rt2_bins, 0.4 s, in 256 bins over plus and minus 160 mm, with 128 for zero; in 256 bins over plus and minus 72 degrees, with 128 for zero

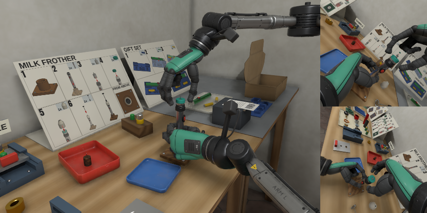R 531 31 176, 1 3 -100, 58 82 3, 44, tips 15 17 124, 24 76 126, 7 76 125, -10 41 66, -21 39 59. L 528 37 90, 63 -76 -17, -77 -64 0, 17, tips 14 -29 124, 24 -61 126, 6 -61 125, -10 -43 56, -22 -41 51. Base. Camera 196 570 383, 56 -75 -34, -81 -59 -2

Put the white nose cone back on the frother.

0 129 128 147 126 129 128 139 128 128 128 128 128 128 128 128 128 128 128 128 128 128 128 128 128 128 128 128 128 251 128 128 128 128 128 128 128 128 128 128 128 128 128 128 128 128 128 128
